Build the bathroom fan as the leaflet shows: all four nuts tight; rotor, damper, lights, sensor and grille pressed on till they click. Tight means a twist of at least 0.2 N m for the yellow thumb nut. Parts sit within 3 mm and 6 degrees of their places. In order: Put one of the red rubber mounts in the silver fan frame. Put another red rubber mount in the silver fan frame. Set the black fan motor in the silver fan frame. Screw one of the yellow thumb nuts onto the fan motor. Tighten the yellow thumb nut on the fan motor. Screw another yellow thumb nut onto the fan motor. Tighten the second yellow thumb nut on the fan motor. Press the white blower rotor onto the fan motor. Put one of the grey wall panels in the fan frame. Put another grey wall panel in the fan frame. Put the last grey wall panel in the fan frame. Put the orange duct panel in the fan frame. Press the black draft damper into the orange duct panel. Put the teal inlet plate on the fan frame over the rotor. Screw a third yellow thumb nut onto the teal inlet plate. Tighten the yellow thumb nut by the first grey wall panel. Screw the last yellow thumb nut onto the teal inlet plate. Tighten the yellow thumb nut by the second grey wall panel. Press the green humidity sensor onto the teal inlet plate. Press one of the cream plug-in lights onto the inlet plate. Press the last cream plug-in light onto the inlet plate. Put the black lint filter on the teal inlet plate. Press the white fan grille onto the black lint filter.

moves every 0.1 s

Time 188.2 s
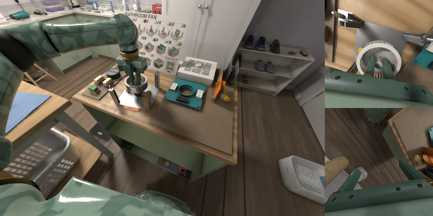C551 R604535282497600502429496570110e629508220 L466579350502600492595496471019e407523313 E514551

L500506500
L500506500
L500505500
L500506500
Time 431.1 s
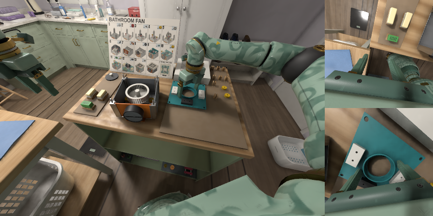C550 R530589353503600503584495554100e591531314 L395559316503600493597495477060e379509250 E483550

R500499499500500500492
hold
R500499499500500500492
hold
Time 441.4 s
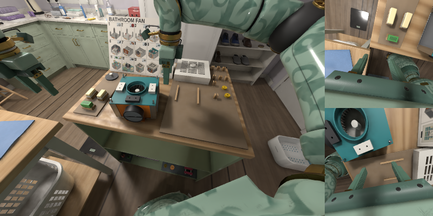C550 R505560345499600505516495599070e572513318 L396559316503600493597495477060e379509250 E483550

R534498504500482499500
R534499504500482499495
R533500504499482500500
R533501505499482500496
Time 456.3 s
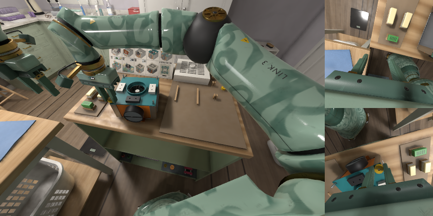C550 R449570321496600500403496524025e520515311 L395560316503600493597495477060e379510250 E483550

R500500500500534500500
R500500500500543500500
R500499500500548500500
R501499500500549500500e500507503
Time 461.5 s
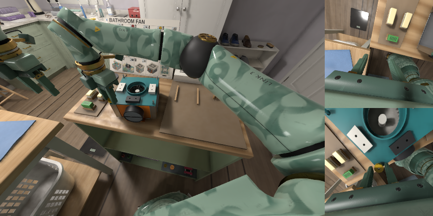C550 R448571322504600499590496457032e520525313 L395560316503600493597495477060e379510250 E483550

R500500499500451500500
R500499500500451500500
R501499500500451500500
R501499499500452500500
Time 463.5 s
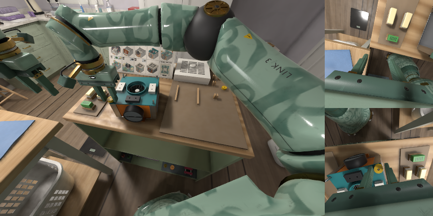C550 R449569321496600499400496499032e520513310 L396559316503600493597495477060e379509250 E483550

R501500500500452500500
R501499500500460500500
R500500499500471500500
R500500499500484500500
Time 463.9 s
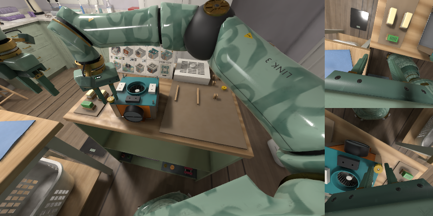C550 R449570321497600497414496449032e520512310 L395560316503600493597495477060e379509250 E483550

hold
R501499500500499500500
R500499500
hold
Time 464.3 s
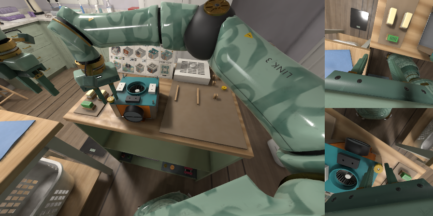C550 R449570321497600497415496447032e520512310 L395559316503600493597495477060e379509250 E483550

hold
hold
R501500499
hold
R500500499
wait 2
R501500500500500500497
hold
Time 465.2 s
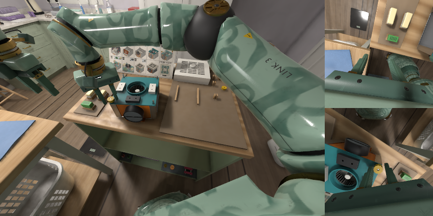C550 R449570321497600497415496447029e520512310 L395559316503600493597495477060e379509250 E483550

R500499500500500500497
R500499499
R500499499500500500497
hold
R499499498500500500497
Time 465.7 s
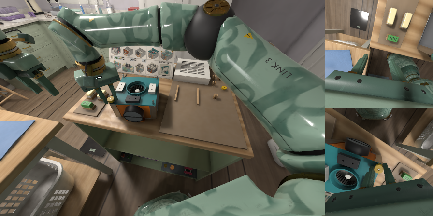C550 R449570321497600497415496447025e520512310 L395559316503600493597495477060e379509250 E483550

hold
hold
R499499499500510500500
R499499499500522500500
R499499499500534500500
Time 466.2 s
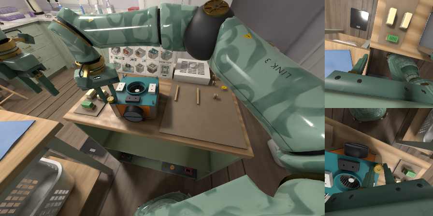C550 R449570321497600498406496466025e520512310 L395559316503600493597495477060e379509250 E483550

R500499499500544500500
R500499499501549500500
R500499499501550500500e500506502
R500499499500549500500
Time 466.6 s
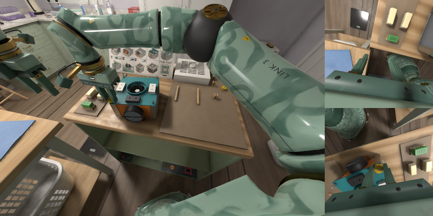C550 R449571321497600501406497535025e520514310 L395560316503600493597495477060e379509250 E483550

R500499499500549501500
R500499499500549501500
R500499498500549500500
R500499498500549500500
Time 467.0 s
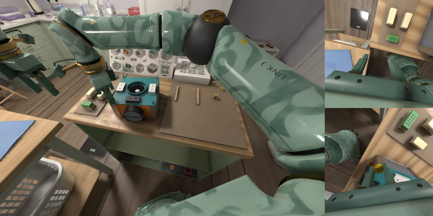C550 R449571321497600503444496583025e520516311 L395560316503600493597495477060e379509250 E483550

R500499498500550500500
R500499498500549500500
R500499498500549500500
R500499499500549500500
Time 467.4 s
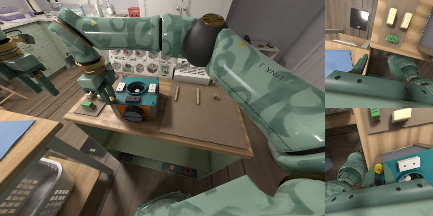C550 R448571321501600504522496597025e520517311 L395560316503600493597495477060e379509250 E483550

R500499499500550500500e501508502
R500499498501549500500
R500499498501549500500
R500499498500549500500
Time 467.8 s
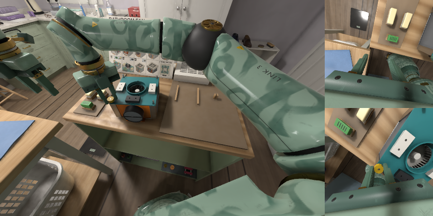C550 R448570321503600504575495566025e520519312 L396559316503600493597495477060e379509250 E483550

R500499499500549500500
R500499499500549500500
R500499498500549500500
R500499498500549500500e500510501
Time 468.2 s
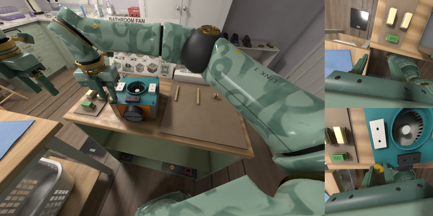C550 R448570321505600500599495491025e520521312 L395559316503600493597495477060e379509250 E483550

R500499498500549500500
R500499498500549500500
R500499498500549500500
R500499498500549500500
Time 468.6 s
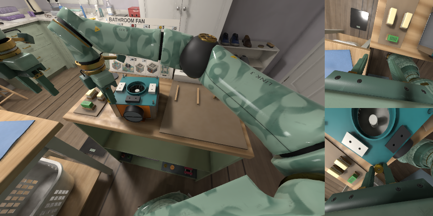C550 R449570322504600498569495428025e520525312 L395559316503600493597495477060e379509250 E483550

R500499498500549500500
R500499498501549500500
R500499498501550500500
R500499498500549501500e498512499
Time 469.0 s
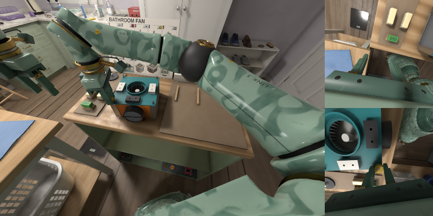C550 R449570321502600496504496400025e519528312 L395559316503600493597495477060e379509250 E483550

R500499499500547501500
R500498499500539501500
R500498499500529500500
R500498499500516500500
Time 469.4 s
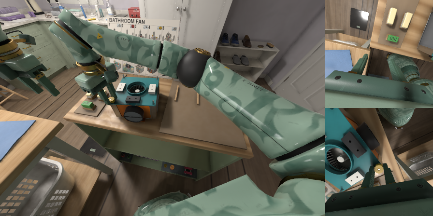C550 R449571322500600496454497411025e518532312 L395560316503600493597495477060e379509250 E483550

hold
hold
hold
hold
hold
R500497499
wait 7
R500497499500500500507
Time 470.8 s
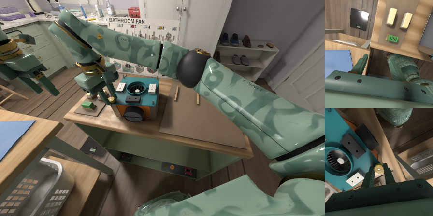C550 R449571322500600496453496412025e518532312 L395560316503600493597495477060e379509250 E483550

hold
hold
hold
R500500500500495500500
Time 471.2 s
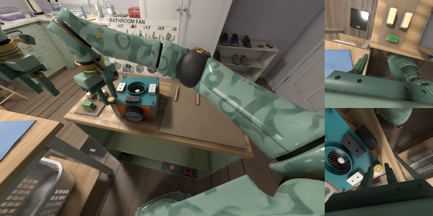C550 R449570322499600496453496412032e518532312 L395560316503600493597495477060e379509250 E483550

R500500499500486500500
R500499499500474500500
R501499499500462500500
R501500499500454500500
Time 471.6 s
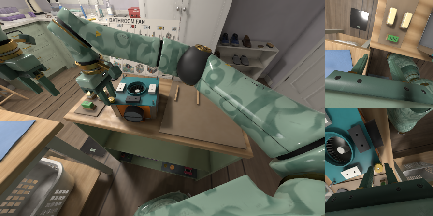C550 R449570322501600496486496401032e518530312 L395560316503600493597495477060e379509250 E483550

R500500499500451500500
R500499500499452500500
R501499500499452500500
R501499499500451500500e502495502
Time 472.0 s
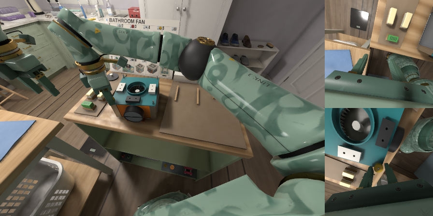C550 R448571322504600497554495416032e519526313 L395560316503600493597495477060e379509250 E483550

R500499499500451500500
R500499500500451500500
R500498499500451501500
R501499498500451500500
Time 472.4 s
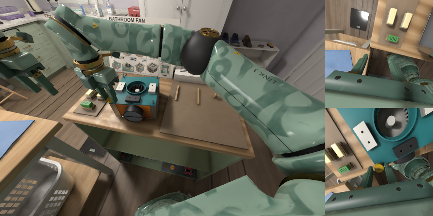C550 R448569321505600500596496474032e520522312 L396559316503600493597495477060e379508250 E483550

R501499499500451500500
R500499500500451500500
R500500500500451500500
R500500500500452500500
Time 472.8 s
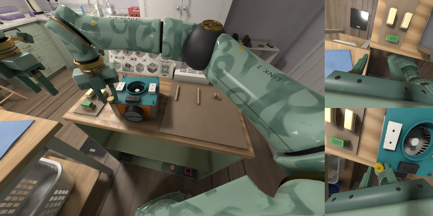C550 R448569321504600503590495544032e520519312 L396559316503600493597495477060e379508250 E483550

R500499500500451500500
R500499500499451500500
R500499500499451500500e500498499
R500499499500451500500
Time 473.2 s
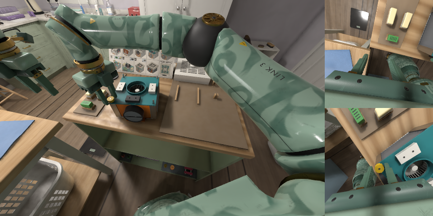C550 R448569321502600504547496588032e520517311 L396559316503600493597495477060e379508250 E483550

R501499499500451500500
R501499499500451500500
R501499500500451500500
R501499500500451500500
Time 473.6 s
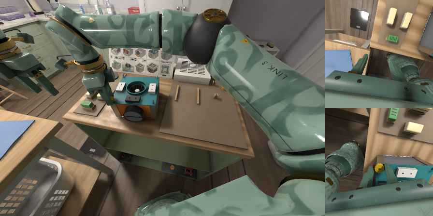C550 R448570320499600504478496597032e520515311 L396559316503600493597495477060e379509250 E483550

R500499500499451500500
R500500499499451500500
R500500499500450500500
R500499499500451500500
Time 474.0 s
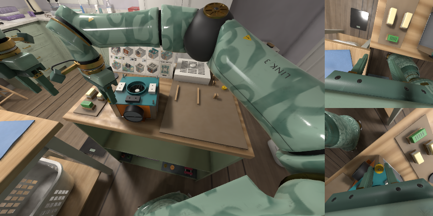C550 R449570320497600502419496558032e520513310 L396559316503600493597495477060e379509250 E483550

R500499500500451500500
R500500500500451500500
R501500500500451500500
R501499500500456500500
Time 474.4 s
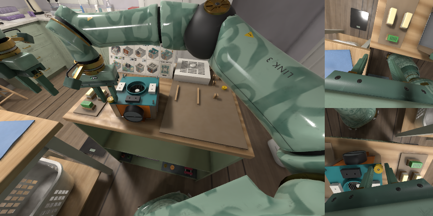C550 R449570321496600499402496481032e520512310 L396559316503600493597495477060e379509250 E483550

R501499500500465500500
R500499499499476500500
hold
R500499499500498500500
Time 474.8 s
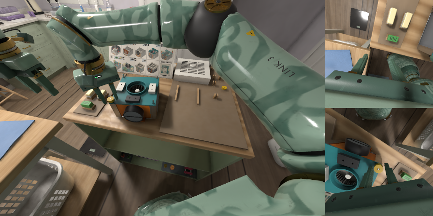C550 R449570321497600497415496447032e520511310 L396559316503600493597495477060e379509250 E483550

hold
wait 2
R501500500
R501501500
hold
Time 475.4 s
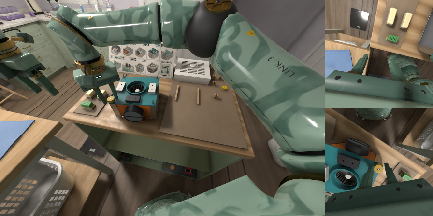C550 R449570321497600497415496447032e520511310 L396559316503600493597495477060e379509250 E483550

hold
hold
hold
R500500500
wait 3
R500499499500500500497
hold
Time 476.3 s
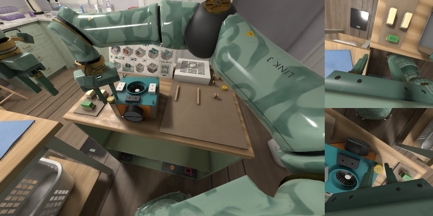C550 R449570321497600497415496448029e520511310 L396559316503600493597495477060e379509250 E483550

R501499499500500500497
hold
R500499499500500500497
hold
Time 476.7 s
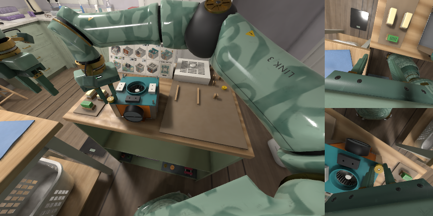C550 R449570321497600497415496448025e520511310 L395559316503600493597495477060e379509250 E483550

R500500500500500500497
hold
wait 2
R499500500501510500500e500504501
R499500500501521500500
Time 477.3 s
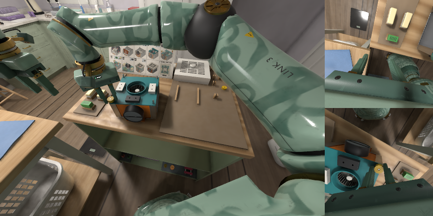C550 R449570321497600498410496456025e520512310 L396559316503600493597495477060e379509250 E483550

R499500499500534500500
R499500499500544500500
R500500499500549500500
R500500499500550500500
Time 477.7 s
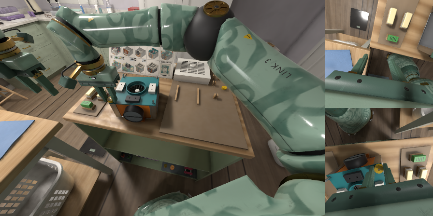C550 R449570321496600500402497517025e520513310 L396559316503600493597495477060e379509250 E483550

R500500499500550500500
R500500499501549500500
R500500499501549500500
R500500499500549500500e501507502
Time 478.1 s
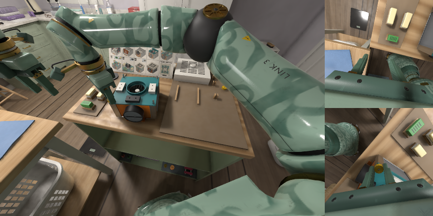C550 R449570321498600503437496578025e520514310 L396559316503600493597495477060e379509250 E483550

R500500499500549501500
R500500499500550501500
R500500498500549500500
R500500498500549500500
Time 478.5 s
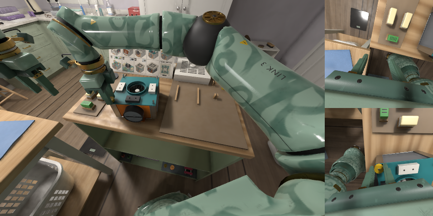C550 R448570321500600504504496600025e520516311 L396559316503600493597495477060e379509250 E483550

R500500498500549500500
R500500498500549500500
R500500498500550500500e499509501
R500500498500550500500
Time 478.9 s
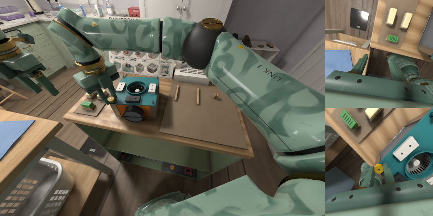C550 R448571321503600504569496572025e520519312 L395560316503600493597495477060e379509250 E483550

R500500498500549500500
R500500498500549500500
R500500498500549500500
R500500498500549500500
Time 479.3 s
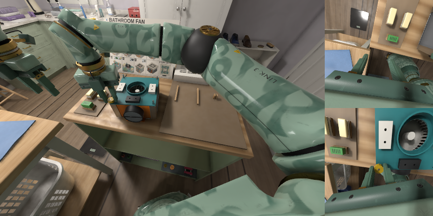C550 R448571322504600502600495509025e520522312 L395560316503600493597495477060e379509250 E483550

R499500498500549500500
R499500498500549500500
R499500498500549500500e499511501
R499500498500549501500
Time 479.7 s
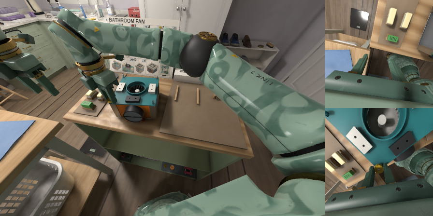C550 R448570322505600499580495441025e519524312 L395559316503600493597495477060e379509250 E483550

R499500498500549501500
R499500498500549500500 L500499499
R499499498500549500500
R499499498500548501500
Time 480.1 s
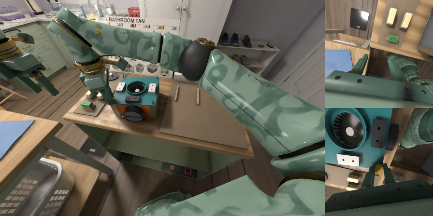C550 R449570321503600496522496402025e519527312 L395559316503600493597495477060e379509250 E483550

R499499498500549501497
R499499498500548500500
R499499499500539500500
R499498499500528501500
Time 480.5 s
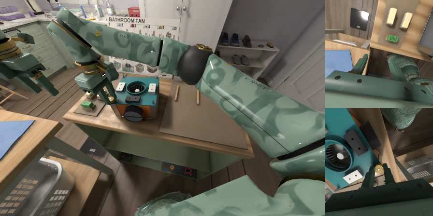C550 R449570321500600496460496408025e518530312 L395559316503600493597495477060e379509250 E483550

R499498499500515501500
hold
hold
R499498499500500500507
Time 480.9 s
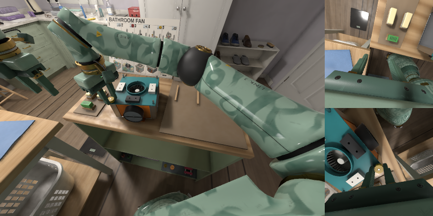C550 R449570321500600496452496412025e518531312 L395559316503600493597495477060e379509250 E483550

hold
hold
hold
hold
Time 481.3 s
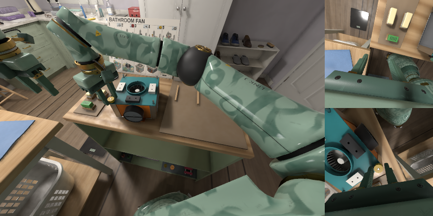C550 R449570321500600496452496412032e518531312 L395559316503600493597495477060e379509250 E483550

hold
R501500499500497501500
R501500499500489501500
R501500500500479500500
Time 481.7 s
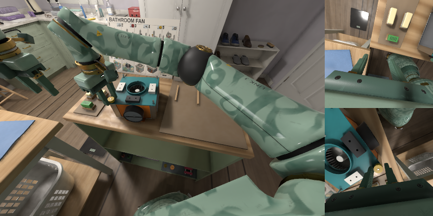C550 R449570321499600496462496408032e519531312 L395559316503600493597495477060e379509250 E483550

R500500500500467500500e500497499
R500499500500457500500
R500499499500452500500
R500499500500451500500
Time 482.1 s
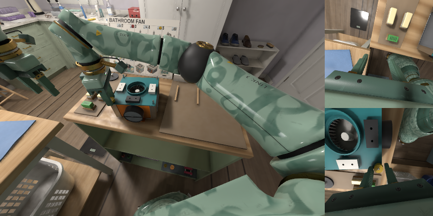C550 R448571322502600496523496403032e519529313 L395560316503600493597495477060e379509250 E483550

R500499500500451500500
R501499500500451500500
R501500499500451500500
R500499499500451500500
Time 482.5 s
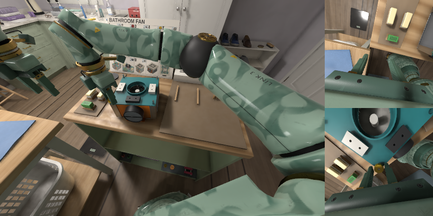C550 R448571322504600498582495442032e519525312 L395560316503600493597495477060e379509250 E483550

R500499499500451500500
R500499499500451500500e501496500
R501499500500451500500
R501499500500451500500
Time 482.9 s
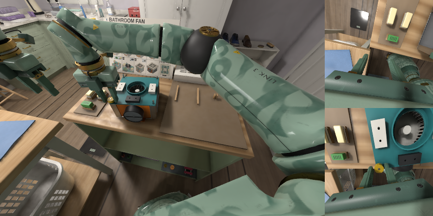C550 R448571321505600501599495511032e520522312 L395559316503600493597495477060e379509250 E483550

R500499500500451500500
R500499499499451500500
R500500499499451500500
R500499499500451501500
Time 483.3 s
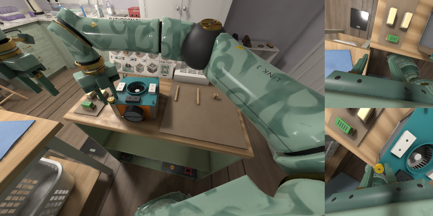C550 R448571321503600504568495573032e520519312 L395559316503600493597495477060e379509250 E483550

R500499499500451501500
R501499500500451500500
R500500500500451500500
R500500500500451500500e500499500
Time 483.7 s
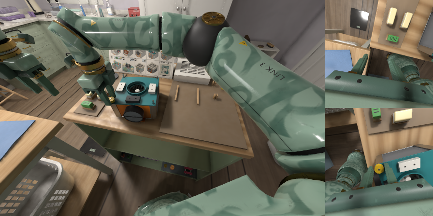C550 R448571321499600504502496600032e520516311 L395559316503600493597495477060e379509250 E483550

R501500499500451500500
R501499499500451500500
R500498500500451500500
R500499499500451500500
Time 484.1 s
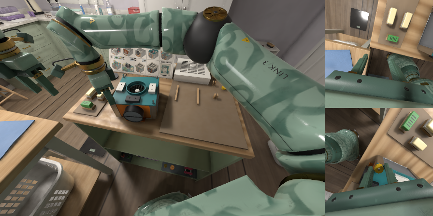C550 R448570321497600503436496577032e520515311 L395559316503600493597495477060e379509250 E483550

R500500499500451500500
R501500500499451500500
R501499500500451500500
R500499500500451500500
